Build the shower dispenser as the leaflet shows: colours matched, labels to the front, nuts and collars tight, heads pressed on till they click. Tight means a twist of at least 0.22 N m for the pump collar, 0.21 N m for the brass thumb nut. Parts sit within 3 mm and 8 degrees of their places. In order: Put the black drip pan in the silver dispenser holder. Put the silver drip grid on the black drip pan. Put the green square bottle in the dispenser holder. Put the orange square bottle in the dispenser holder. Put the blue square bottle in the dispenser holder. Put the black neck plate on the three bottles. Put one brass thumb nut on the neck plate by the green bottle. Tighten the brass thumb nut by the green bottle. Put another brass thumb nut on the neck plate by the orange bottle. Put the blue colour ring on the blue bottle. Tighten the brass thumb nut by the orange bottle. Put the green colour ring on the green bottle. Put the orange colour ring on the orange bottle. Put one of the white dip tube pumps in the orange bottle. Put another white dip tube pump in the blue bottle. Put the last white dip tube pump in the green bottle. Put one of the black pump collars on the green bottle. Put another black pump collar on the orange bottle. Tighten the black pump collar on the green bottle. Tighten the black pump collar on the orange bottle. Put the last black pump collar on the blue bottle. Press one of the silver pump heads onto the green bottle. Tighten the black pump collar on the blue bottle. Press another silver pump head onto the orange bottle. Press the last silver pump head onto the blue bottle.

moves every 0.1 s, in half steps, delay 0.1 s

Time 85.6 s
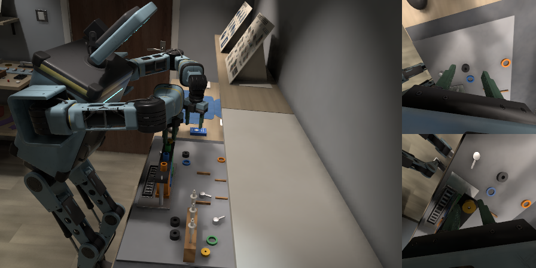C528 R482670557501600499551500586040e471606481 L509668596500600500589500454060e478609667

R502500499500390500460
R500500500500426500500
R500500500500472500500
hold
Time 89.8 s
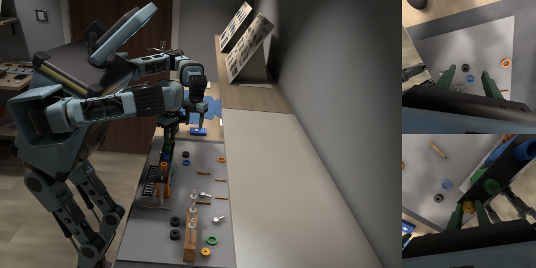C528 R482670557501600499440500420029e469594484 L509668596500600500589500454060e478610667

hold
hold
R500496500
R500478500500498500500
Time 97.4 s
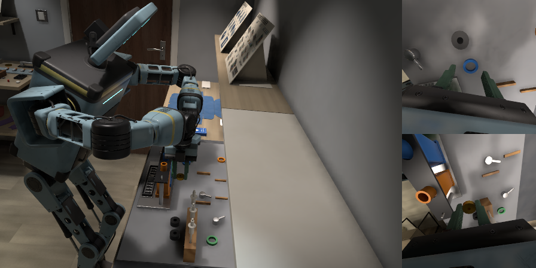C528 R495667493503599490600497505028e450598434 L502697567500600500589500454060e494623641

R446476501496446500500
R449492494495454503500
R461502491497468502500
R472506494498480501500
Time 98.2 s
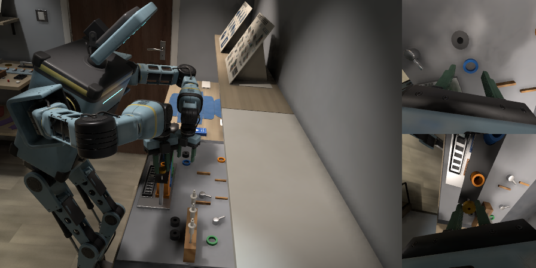C528 R481664492507599487587500549028e444597429 L502697567500600500589500454060e494623641

L500502500
L503506501
L506510501
L507510503
L505510504
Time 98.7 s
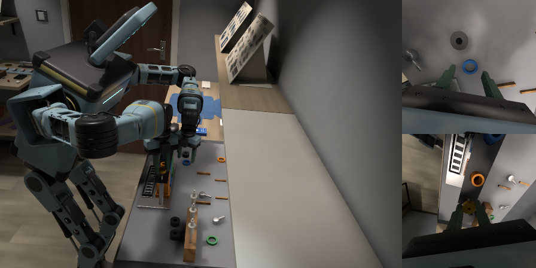C528 R481664492507599487587500548028e444597429 L503698567500600500589500454060e494623641

R502504499500502500500 L504510502
R501508497501504502500 L500510500
R499510498 L500512500
R499510498 L500512500
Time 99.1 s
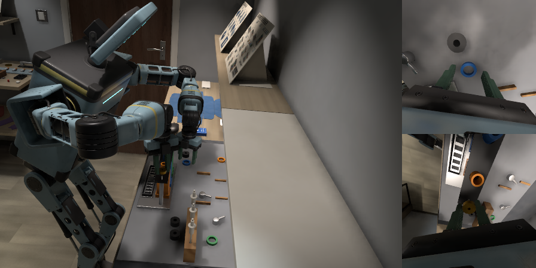C528 R481665491506599488588500547028e444598429 L504701568500600500589500454060e493625641

R500510500 L500510500
R500510500 L499508498499500498460
R500510500 L499506498499500498460
R500512500 L500502500500500500460
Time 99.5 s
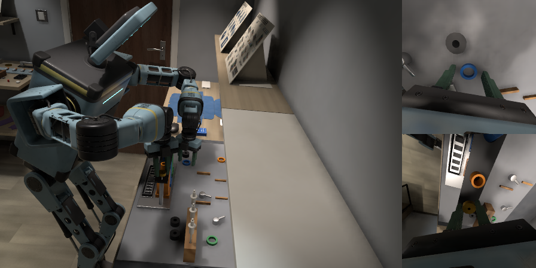C528 R481667491506599488588500547028e445599429 L504703568500600500589500454052e493626641

R501512502 L501500502500500500460
R501508502 L500500500500500500490
R501504502 L500500500500500500490
L500500500500500500490
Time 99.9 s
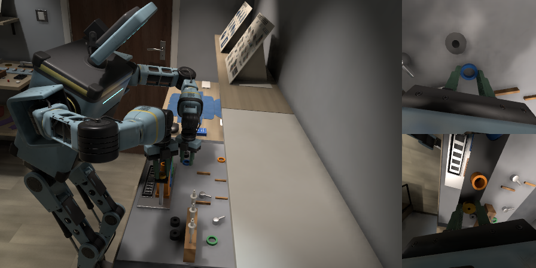C528 R481669491506599487588500547028e445600429 L504703568500600500589500454037e493626641

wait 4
R500500500500500500500
hold
hold
hold
R500500500500500500514
R500500500500500500512
hold
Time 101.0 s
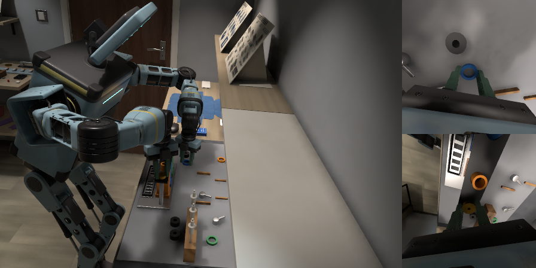C528 R481669491506599487588500547036e445600429 L504703568500600500589500454037e493626641

hold
R500500500500496500500
R503500501503468501500
R503500501504436502500
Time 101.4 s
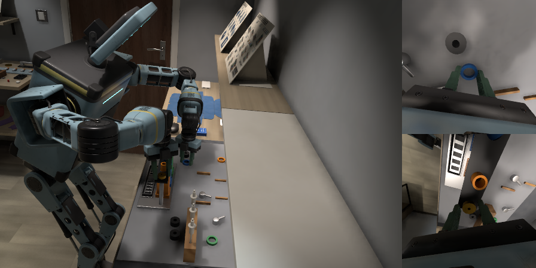C528 R481669491507599488586500551040e444601428 L504703568500600500589500454037e493626641

R500500500505420504500
R500500500504418507500e485508483
R500500500504418507500
R500500500503418508500e492504491
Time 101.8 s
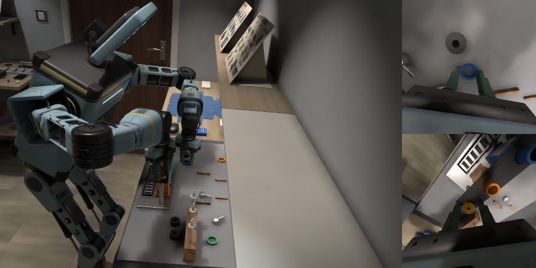C528 R481669491508600496543500590040e441603425 L504703568501600500589500454037e493626641

R502502499500418507500
R502500499500418507500
R502498499500418507500e500502500
R499502498498422508460
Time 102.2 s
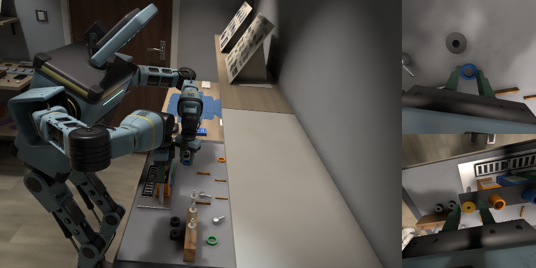C528 R481669491503600500481501598040e441604424 L504703568501600500589500454037e493626641

R500500500498450504500
R498502501499482503500
R502500499500496500500
R502500499499506498500
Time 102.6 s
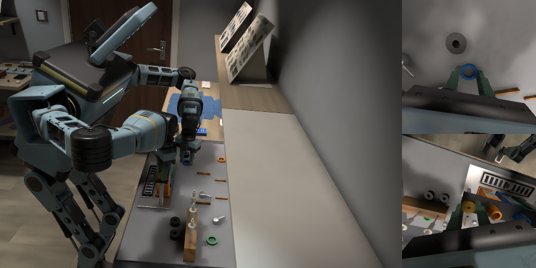C528 R481669491500600500453500588028e442604425 L504703568500600500589500454037e493626641

R502500499499544498500e501494502
R502500499500588500500
R502500499500608500500e497488499
R500500500500612500500
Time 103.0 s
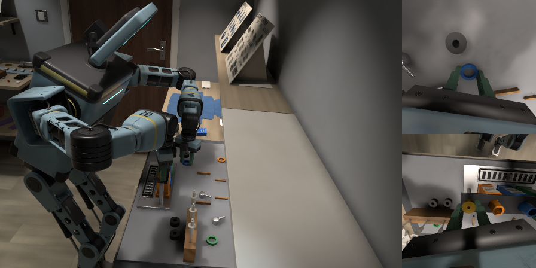C528 R481669491500600500495500600028e442603425 L504703568500600500589500454037e493626641

R500500500500612500500
R500500500500612500500
R501500502500612500500e502492503
R501500502500614500500
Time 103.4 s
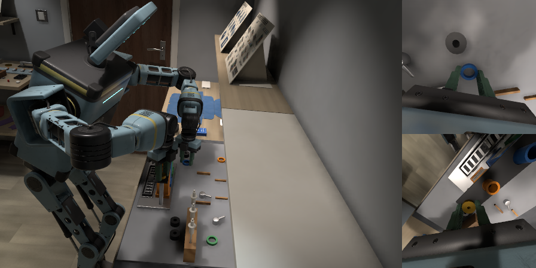C528 R481669491500600500572500570028e441602425 L504703568501600500589500454037e493626641

R501500502500614500500
R502500503500612500500e499488503
R502500503500612500500
R504500502500612500500
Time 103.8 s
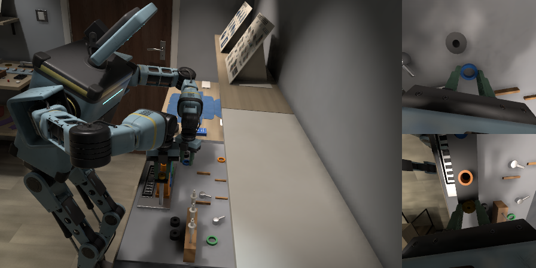C528 R481669491500600500600500491028e441600426 L504702568501600500589499454037e493624640

R504500502500612500500e501490502
R504500502500612500500
R506500501500614500500
R506500501499614498500e502492503
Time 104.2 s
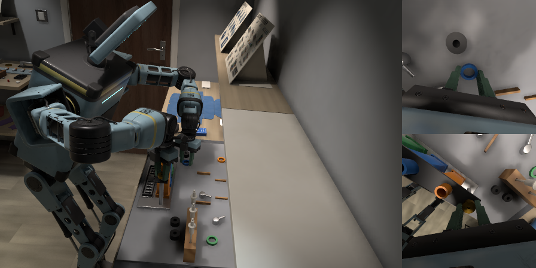C528 R480669491500600499558500419028e441599426 L503703568500600500589500454037e493626641

R506500501499612498500
R507500500499612498500e502488503
R507500500499614498500
R507500500499614498500
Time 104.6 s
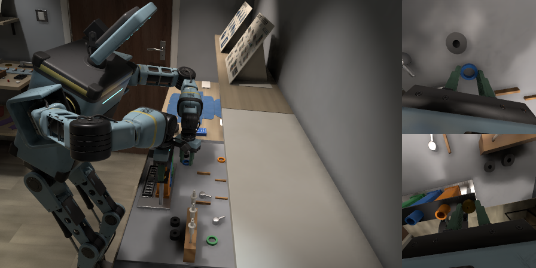C528 R480670491500600500476500403028e441597427 L504703568501600500589499454037e493626641

R506500499499612498500e500490504
R506500499499612498500
R506500499499612498500e501488506
R506500499499608498500
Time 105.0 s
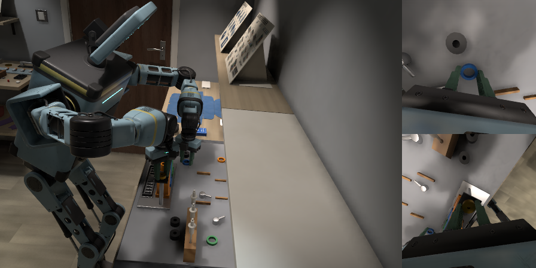C528 R480670491500600500411500454028e441595427 L504703568501600500589500454037e493626641

R505500497500570500500
R503500498500526500500
hold
hold
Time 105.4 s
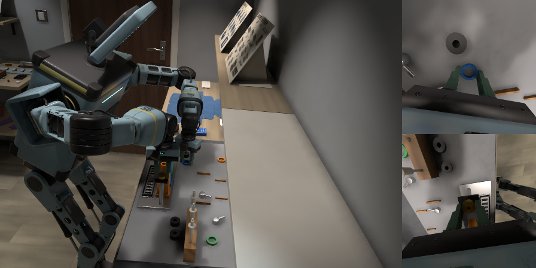C528 R481670491500600500400500495028e441595427 L504703568501600500589500454037e493625641

R500500500500500500500
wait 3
R502500499500500500514
R502500499500500500512
R500500500
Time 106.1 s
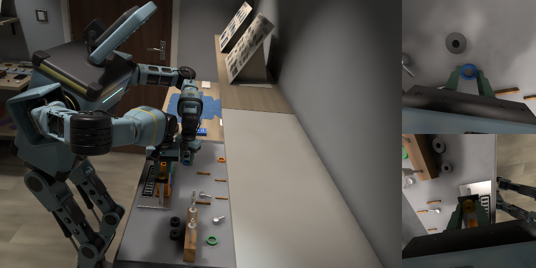C528 R481670491500600500400500496039e441595427 L504703568500600500589500454037e493625641

hold
R500500500500498500500
R502500499497464499500
R502500499497418499500
R502500499500392500500e501508497
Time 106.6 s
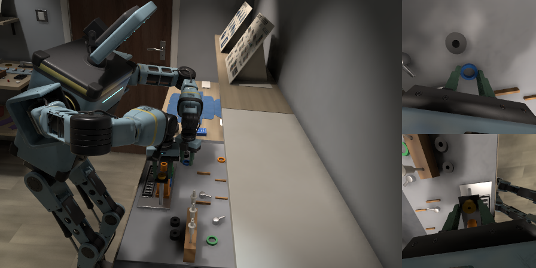C528 R481670491500600499403500476040e442596427 L504703568500600500589500454037e493625641

R501500497500386500500
R500500500500386500500
R500500500500386500500e501504497
R500500500500386500500
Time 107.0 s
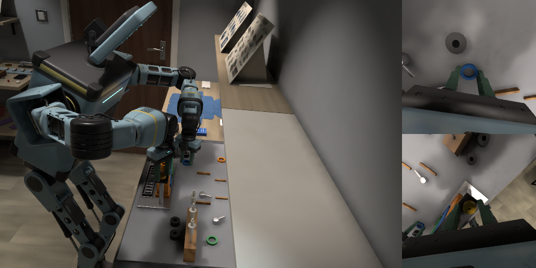C528 R481670491500600499455500411040e442597427 L504703568501600500589500454037e493626641

R500500500500384500500
R500500500500384500500e498504497
R500500500500386500500
R500500500500386500500
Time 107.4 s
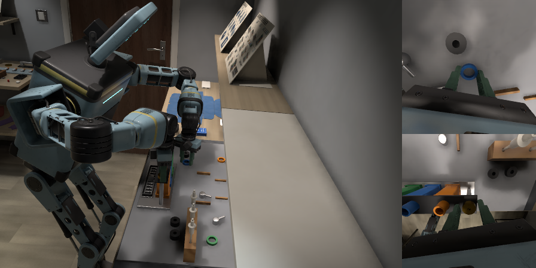C528 R481669491501600500540499408040e442598426 L504702568501600500589499454037e493625641

R499504498500386500500
R502498499500386500500e498502497
R500500500500386500500
R501500502500386500500
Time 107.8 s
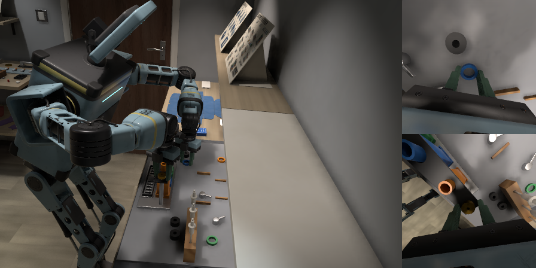C528 R481669491501600500596499472040e441600426 L504703568501600500589500454037e493625641

R500500500500386500500e501508497 L500500500
R500500500500386500500
R498500501498386501500e502506499
R501496502500386500500
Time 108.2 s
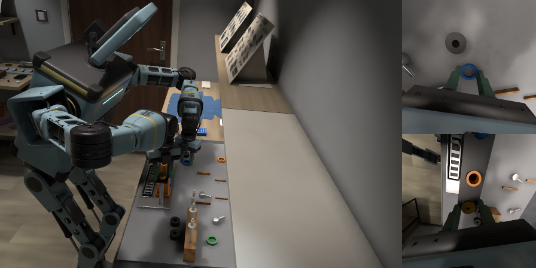C528 R481670491500600500583500555040e442602425 L504703568500600500589500454037e493626641

R500502500500386500500e501504502
R499502498500386500500
R500500500500386500500e501502502
R500502500500386500500
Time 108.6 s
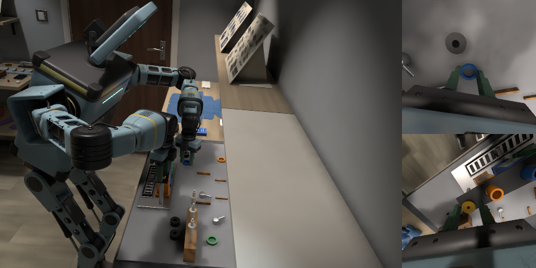C528 R481670491500600500511500599040e442603425 L504703568500600500589500454037e493626641

R500500500500386500460
R499500498500420500500e501502502
R500500500500468500500
hold
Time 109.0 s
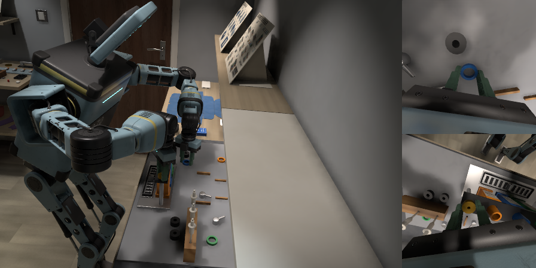C528 R481670491500600500446500584029e442604425 L504703568500600500589500454037e493626641

hold
R502500499500534500500
R502500499500580500500
R502500499500604500500e498490501
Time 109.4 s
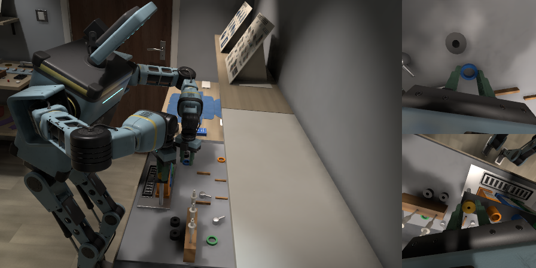C528 R481670491500600500462500593028e442604425 L504703568500600500589500454037e493626641

R502500499500610500500
R500500500500610500500
R500500500500610500500
R500500500500610500500e502494503
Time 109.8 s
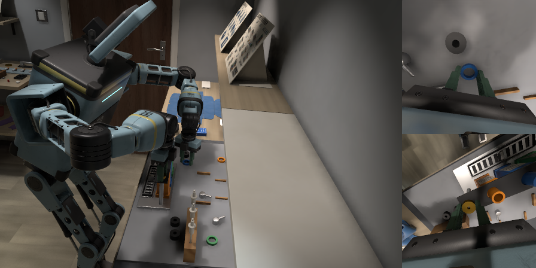C528 R481670491500600500543500590028e441603425 L504703568500600500589500454037e493625640

R501500502500610500500
R501500502500612500500e503492505
R501500502500612500500
R501500502500610500500
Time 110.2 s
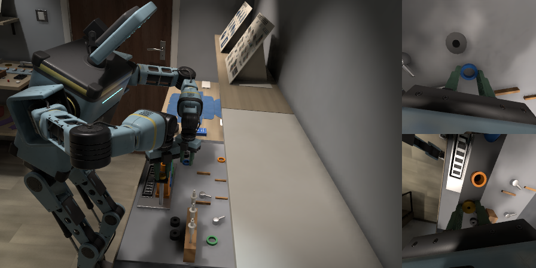C528 R481670491500600500596500527028e441601425 L504703568500600500589500454037e493626641

R504500502500610500500e503492505
R504500502500610500500
R504500502500610500500e501492502
R504500502502612499500
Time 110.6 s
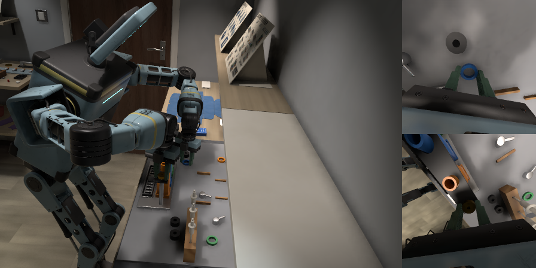C528 R480670491500600499585500447028e442600426 L504703568501600500589500454037e493626641

R506500501502612499500e500492504
R506500501499610498500
R506500501499610498500
R506500501501612497500e499490503
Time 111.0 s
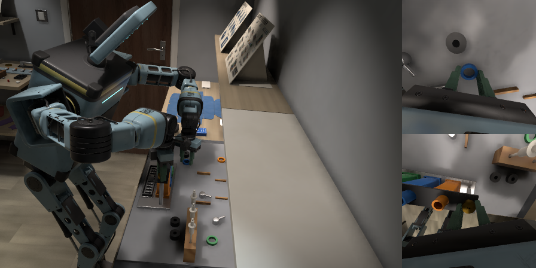C528 R480670491500600499516499401028e442599426 L504703568501600500589500454037e493625641

R506500501499612498500
R506500499500610500500
R506500499502610499500e501492502
R506500499499612498500
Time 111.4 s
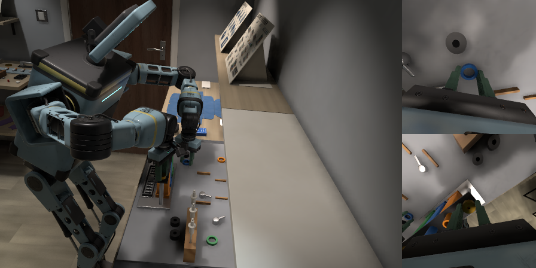C528 R480670491500600500437500422028e442597427 L504703568501600500589500454037e493625641

R506500499499612498500
R506500499499610498500
R503500498499610498500e500488504
R503500498499578498500
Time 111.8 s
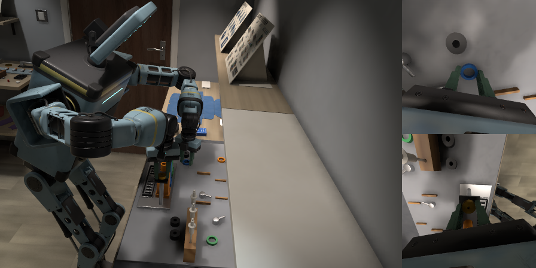C528 R481670491500600500400500495028e442595427 L504703568500600500589500454037e493625641

R503500498500532500500
hold
hold
R503500498500500500514
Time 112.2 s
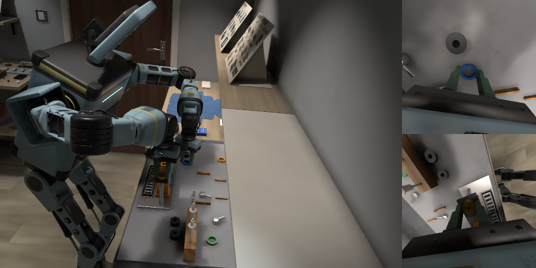C528 R481670491500600500402500520028e442595427 L504703568500600500589500454037e493625641

R503500498499500498512
hold
R498500501500498500500
hold
